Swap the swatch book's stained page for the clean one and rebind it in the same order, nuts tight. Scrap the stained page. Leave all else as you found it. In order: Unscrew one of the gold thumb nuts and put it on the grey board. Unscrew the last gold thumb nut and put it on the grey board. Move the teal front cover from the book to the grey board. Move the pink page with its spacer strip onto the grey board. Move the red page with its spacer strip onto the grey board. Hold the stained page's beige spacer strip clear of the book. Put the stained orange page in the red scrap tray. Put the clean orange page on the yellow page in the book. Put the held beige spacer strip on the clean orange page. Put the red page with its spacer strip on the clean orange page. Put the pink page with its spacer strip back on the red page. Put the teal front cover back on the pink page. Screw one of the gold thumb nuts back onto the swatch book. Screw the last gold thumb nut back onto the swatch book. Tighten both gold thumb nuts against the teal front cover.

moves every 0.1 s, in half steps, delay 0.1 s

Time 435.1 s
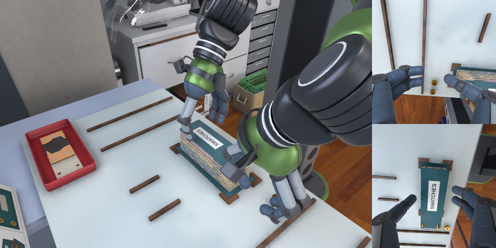C537 R510582365500600500569500572069t500456645i512543646m488543647e534496458 L528583317500600500441500581034t500526630i512475631m488475631e583495370

Lt500538515i500461514m500461514
Lt500537507i500466508m500466508
hold
Lt500511498i500489499m500489499
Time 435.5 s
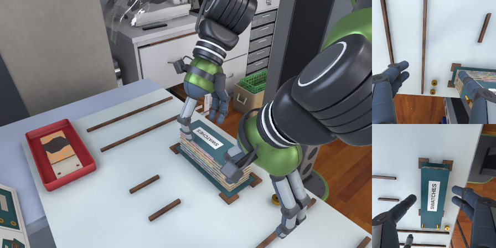C537 R510582365500600500569500572069t500456645i512543646m488543647e534496458 L528583317500600500441500581110t500564647i512437648m488437648e583495370

hold
hold
Rt500507500i500493500m500493500 Lt500493500i500506500m500506500
Rt500512500i500488500m500488500 Lt500488500i500512500m500512500
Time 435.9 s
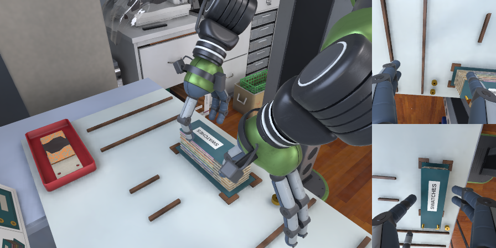C537 R510582365500600500569500572069t500456645i512543646m488543647e534496458 L528583317500600500441500581126t500574645i512427647m488426647e583495370

Rt500512500i500488500m500488500 Lt500488500
Rt500512500i500488500m500488500 Lt500489500i500510499m500510499
Rt500512500i500488500m500488500 Lt500489500i500510499m500510499
Rt500512500i500488500m500488500 Lt500489500i500511500m500511500
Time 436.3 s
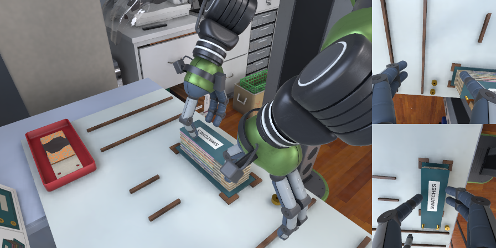C537 R510582365500600500569500572041t500471645i512529647m488529647e534496458 L528583317500600500441500581101t500559646i512441647m488441647e583495370

Rt500507498i500495499m500494499 Lt500489500i500512500m500512500
Rt500501500i500499500m500498500 Lt500489500i500512500m500512500
Rt500505499i500496499m500496499 Lt500489500i500512500m500512500
Rt500518493i500485495m500486495 Lt500489500i500512500m500512500
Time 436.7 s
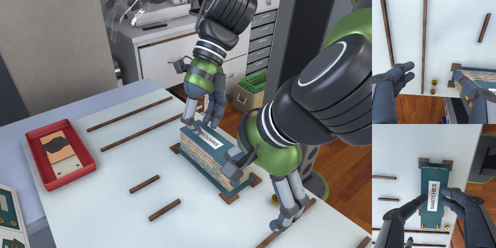C537 R510582365500600500569500572025t500479645i512521646m488521646e534496458 L528583317500600500441500581073t500546646i512455647m488455647e583495370

Rt500500501i500499500m500499500 Lt500488500i500512500m500512500
Rt500509497i500492498m500491498 Lt500488500i500512500m500512500
Rt500491504i500505503m500505503 Lt500488500i500512500m500512500
Lt500497499i500502499m500502499
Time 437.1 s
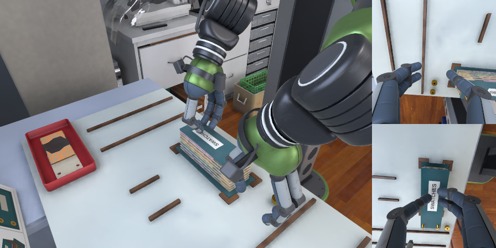C537 R510582365500600500569500572007t500489643i512513644m488512644e534496458 L528583317500600500441500581045t500532646i512469647m488469647e583495370

Lt500485495i500511497m500511497
Lt500495500i500505500m500505500
Lt500487496i500511498m500511498
Lt500503502i500498501m500498501
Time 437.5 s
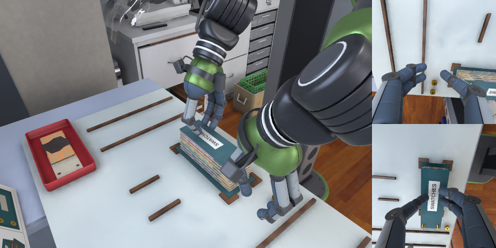C537 R510582365500600500569500572019t500481645i512517647m488517647e534496458 L528583317500600500441500581026t500521644i512478646m488478646e583495370

Lt500495499i500504499m500504499
Lt500505503i500497502m500497502
hold
Lm500498501
Lt500502500i500499500
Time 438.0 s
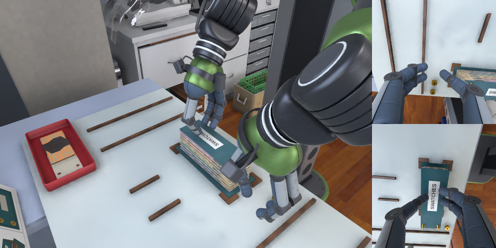C537 R510582365500600500569500572020t500481645i512517647m488517647e534496458 L528583317500600500441500581025t500521645i512479646m488479647e583495370

hold
L503498506
L510498510
R500500503 L518500519
L529500527
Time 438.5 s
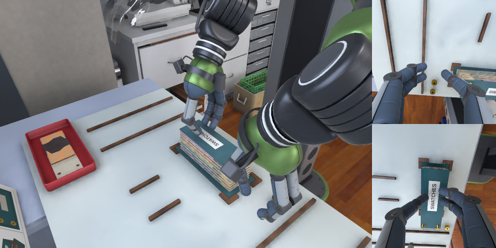C537 R510582365500600500569500572020t500481645i512517647m488517647e534496458 L529583317500600500441500581027t500523645i512478647m488478647e584495371

R500502503 L536500535
L545502540
R500502503 L547504543
R500502503 L547506546
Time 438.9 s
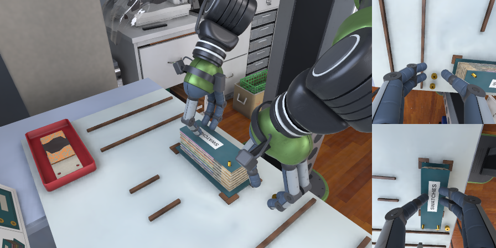C537 R510583365500600500569500572020t500481645i512517647m488517647e534496458 L534583323500600500441500581027t500523645i512478647m488478647e589498378

R500504503499500501500 L544514543
L539528537
R500502503 L529542527
R501502501 L515548516
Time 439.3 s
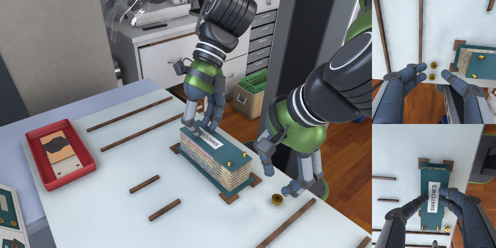C537 R510583365500600500569500572020t500481645i512517647m488517647e534496458 L542586330500600500441500581027t500523645i512478647m488478647e594500386

R500502500 L506546509
R500502500 L500538503
L500526503
L500512503
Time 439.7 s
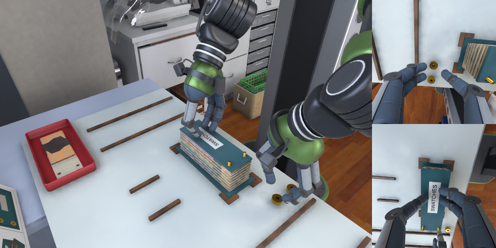C537 R510584365500600500569500572020t500481645i512517647m488517647e534496458 L544594332500600500441500581027t500523645i512478647m488478647e594500385

hold
hold
hold
hold
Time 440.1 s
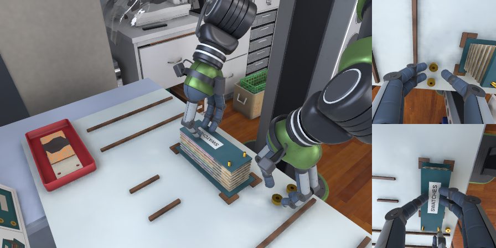C537 R510584365500600500569500572020t500481645i512517647m488517647e534496458 L544596332500600500441500581027t500523645i512478647m488478647e593500384

hold
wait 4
R500500503 L501504501
R500502503 L501510501
R500504503 L500514500
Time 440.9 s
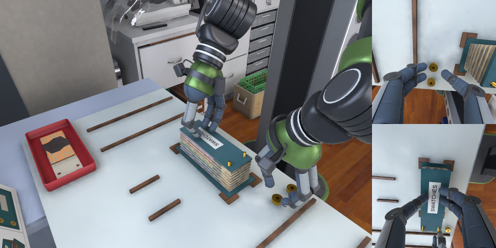C537 R510584365500600500569500572020t500481645i512517647m488517647e534496458 L544596332500600500441500581027t500523645i512478647m488478647e593500384

R500504503 L500516500
R500504503 L500516500
L501516501
R500506503i500501500m500501500 L501512501e492490486
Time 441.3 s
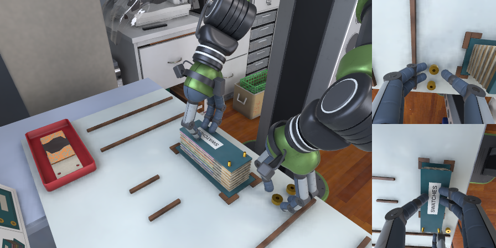C537 R510585365500600500569500572020t500481645i512517647m488517647e534496457 L544599331500600500441500581027t500523645i512478647m488478647e592499382

L500508500
hold
R501506504 L500502503
hold
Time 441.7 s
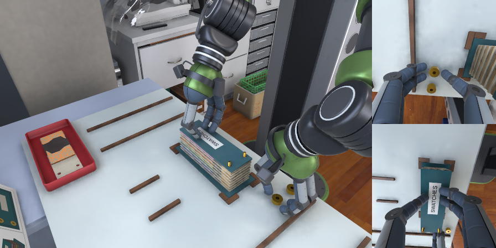C537 R510585365500600500569500572020t500481645i512518646m488518646e534495457 L544601331500600500441500581027t500523645i512478647m488478647e591498380

hold
hold
Lt500496500i500504500m500504500
Li500505500m500505500
Rt500499501 Lt500496500i500505500m500505500
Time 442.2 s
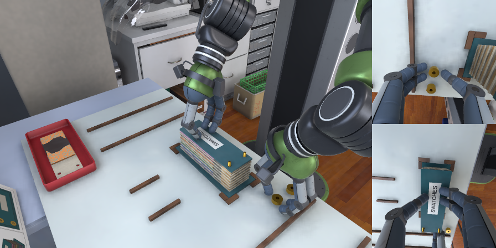C537 R510585365500600500569501572020t500481645i512518646m488518646e534495457 L544601332500600500441500581024t500521645i512480647m488480647e591498380

Lt500496500i500505500m500505500
Lt500499500i500501500m500501500
Lt500496499i500503499m500503499
Rt500498501 Lt500496499i500503499m500503499
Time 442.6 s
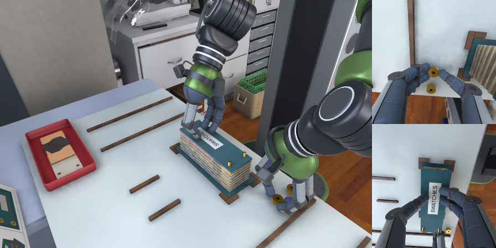C537 R510585365500600499569501572020t500481645i512518646m488518646e534495457 L544601332500600500441500581016t500518645i512484647m488484647e591498380

hold
Lt500498500
Ri500501501
Rm500501501
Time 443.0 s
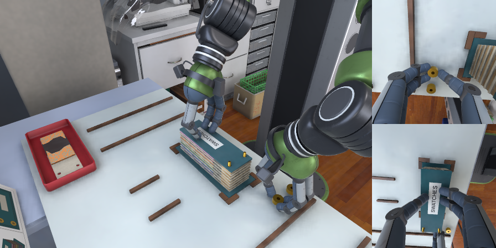C537 R510585365500600499569501572020t500481646i512518646m488518646e534495457 L544601332500600500441500581013t500516645i512485646m488487646e591498380

Lt500498499
hold
hold
Rt500497501 L500492500i500503499m500501500
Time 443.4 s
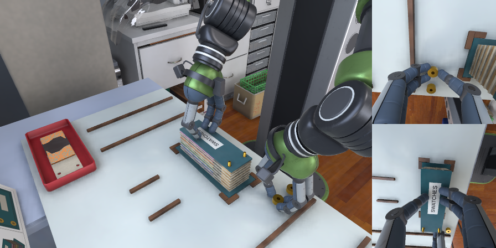C537 R510585365500600499569501572020t500481646i512518647m488518647e534495457 L544601332500600500441500581012t500515645i512485646m488487646e591498380

L500486500
Rt500497500 L500482503
L500484503
L500488503
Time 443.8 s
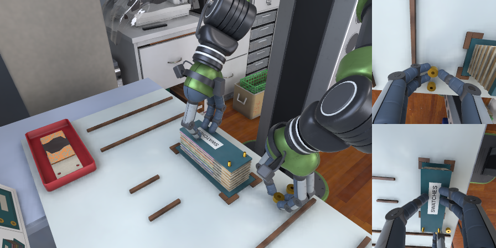C537 R510585365500600500569501572020t500481645i512518647m488518647e534495457 L544599331500600500441500581012t500515645i512485646m488487646e592498381

hold
hold
hold
Rt500499501
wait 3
Rt500499501
Ri500502500m500502500
hold
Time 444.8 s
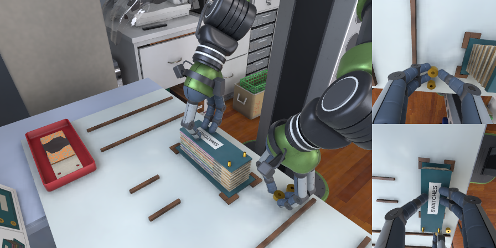C537 R510585365500600499569501572021t500481646i512518647m488518647e534495457 L544598332500600500441500581012t500515645i512485646m488487646e592499382

Rt500499500
L501496501
L501492501
Ri500501501m500501501 L501486501
L499482501
L499478501
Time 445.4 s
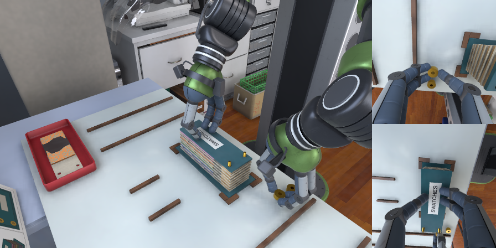C537 R510585365500600499569501572021t500481645i512519646m488519646e534495457 L544597332500600500441500581012t500515645i512485646m488487646e593499382

Ri500501501m500501501 L500478503
Rt500499501 L500474503
L501472501
L501468501
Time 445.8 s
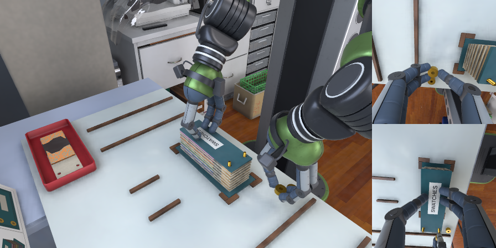C537 R510585365500600500569501572021t500481645i512518647m488518647e534495457 L544594332500600500441500581012t500515645i512485646m488487646e594499384

L501464501
L501462501500498500500
L499462501500496500500
L496460501500484500500
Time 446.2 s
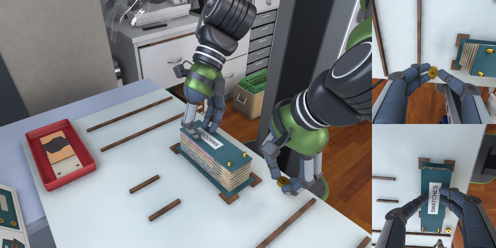C537 R510585365500600499569501572020t500481646i512518647m488518647e534495457 L544588332500600500441500581012t500515645i512485646m488487646e595500387

Rt500499500 L491460503500470500500
L486464508500460500500
L479470512500456500500
L471478514501454501500
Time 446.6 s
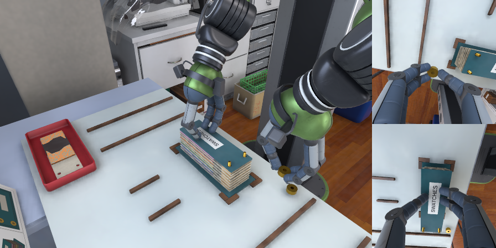C537 R510585365500600500569501572021t500481646i512518647m488518647e534495457 L543581332500600500430500571012t500515645i512485646m488487646e598500391

Ri500501500m500501500 L467486515501454501500
L464492518499454501500
L464496518499454501500
L464498518499454501500
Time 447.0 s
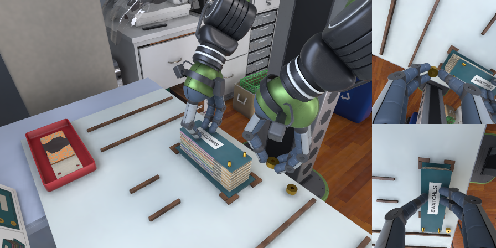C537 R510585365500600500569500572021t500481645i512518646m488518646e534495457 L537578334500600500413500549012t500515645i512485646m488487646e600501395

Rt500500501 L463498516500456500500
L463498519500456500500
L464498518499456501500
L466498516499456501500
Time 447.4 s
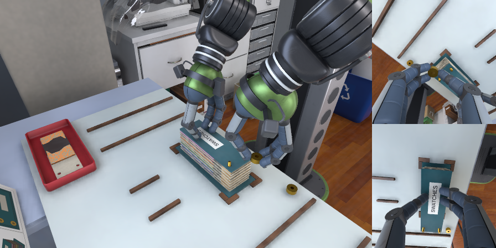C537 R510585365500600499569501572021t500481646i512518646m488518646e534495457 L531578337500600500403500522012t500515645i512485646m488487646e601501398

L466498516499458501500
Rt500499500i500500501 L467500515499460501500
Rm500500501 L470500515499464501500
L476504512500466500500
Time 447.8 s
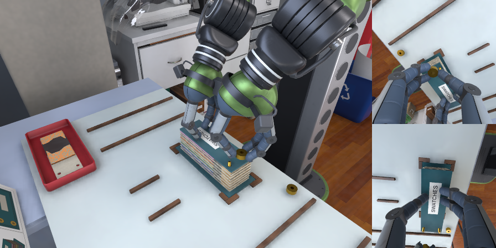C537 R510585365499600499569501572021t500481646i512519647m488519647e534495457 L525578339500600500400500496012t500515645i512485646m488487646e602501399

L480506511500470500500
L487510507500476503500
L493514504499482501500
L499514504499488501500
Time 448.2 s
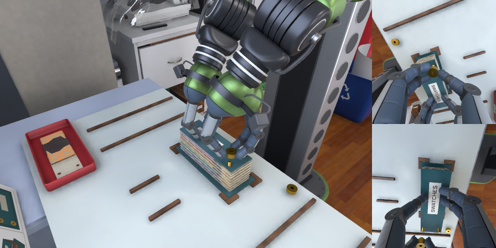C537 R510585365500600500569501572020t500481646i512518647m488518647e534495457 L521579341500600500403500477012t500515645i512485646m488487646e602501399

L500512503500494500500
L501508501
Li500503500m500502499
Rm500501500
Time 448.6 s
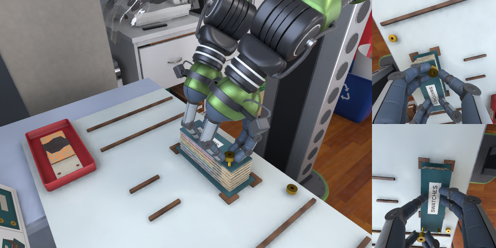C537 R510585365500600500569500572020t500480646i512518647m488518647e534495457 L520581341499600500404499472012t500515645i512485646m488487646e602501399

hold
hold
Ri500501500
hold
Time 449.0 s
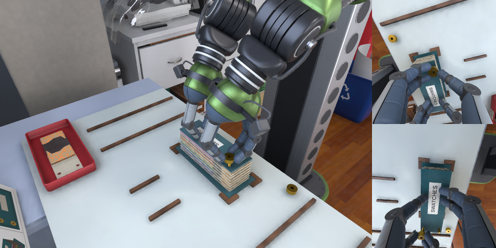C537 R510585365500600500569500572020t500481646i512518647m488518647e534495457 L520582341499600500404499472010t500515645i512486647m488488645e602501399

Lm500500501
Rt500501500 Lt500498500
hold
Lm500501500
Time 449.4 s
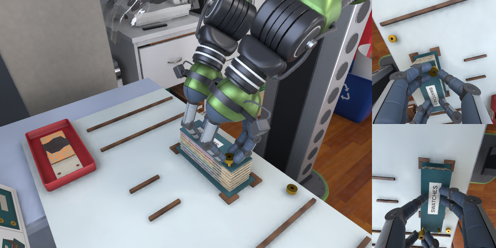C537 R510585365500600499569501572020t500481645i512518647m488518646e534495457 L520582341499600500404499472010t500514645i512487647m488488646e602501399

Li500502499
hold
Ri500499500 L501500501496500496500
L503500503490500493500i500501500
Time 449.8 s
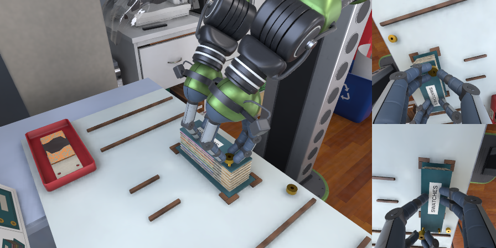C537 R510585365500600499569501572020t500481645i512518647m488518646e534495457 L520582341499600500404499472009t500514645i512487646m488488646e602501399

Rm500499500 L503500503490500493500t500499500
hold
L500502503i500501500m500499500
Rt500501500
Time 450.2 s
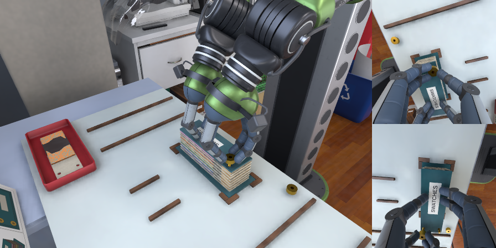C537 R510585365500600499569501572020t500481645i512518647m488518646e534495457 L521582341503600495404502472009t500514645i512487647m488488646e602501399

Rt500501500 L500504500t500499500
Rt500500499 L500506500t500500499
Rt500500499 Lt500500499
Rt500500501
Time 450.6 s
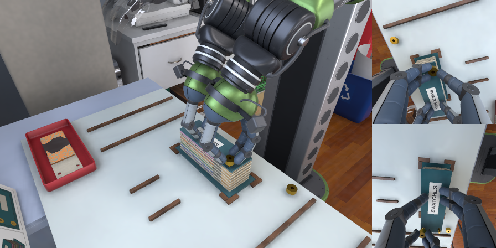C537 R510585365500600499569501572020t500481645i512518647m488518646e534495457 L521583341503600495404502472010t500514645i512487647m488487646e601501399

Rt500499501m500500501 Lt500499500m500502500
Rt500503499i500497499m500498499 L501500501t500497500i500502499m500503499
Rt500507497i500494498m500494498
Rt500506498i500496499m500495499
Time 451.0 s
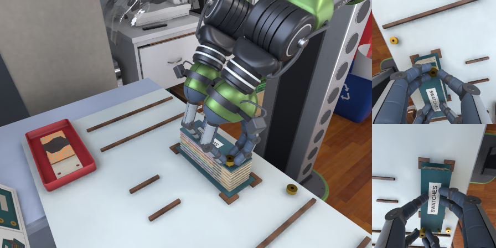C537 R510585365500600499569501572018t500482645i512517646m488517646e534495457 L521583341503600495404502472009t500514645i512487647m488487646e601501399

hold
Rt500500501i500501501m500500501 Lt500499500m500501500
Rt500498501i500502501m500502501 Lm500499500
Rt500497501i500503501m500503501 Lt500501500m500500501
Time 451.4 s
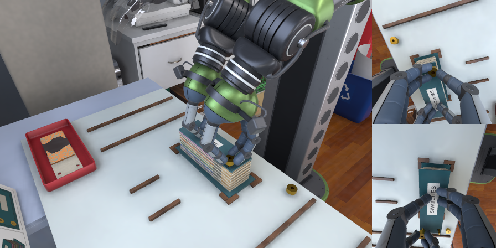C537 R510585365500600500569500572009t500487643i512513645m488513645e534495457 L521583341503600495404502472007t500513645i512488646m488489646e602501399

hold
Rt500496501i500503501m500503501
Ri500503501m500503501 Li500499500m500499500
hold
Rm500503501
Ri500503501
Rt500497501
Lt500502501i500498501m500498500
Rm500503501 Lt500506501i500495501m500495500
Lt500507500i500493500m500493500
Lt500506500i500494500
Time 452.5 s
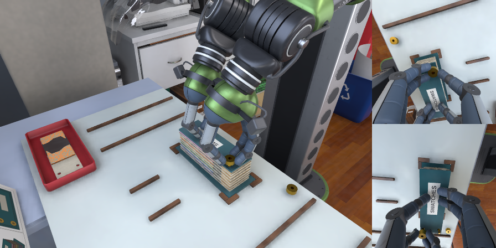C537 R510585365500600500569500572013t500485644i512515645m488514645e534495457 L521583341503600495404502472015t500517646i512485647m488485646e601501399

Lt500503500
hold
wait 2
L501500501501498501500
L503502500504496504500
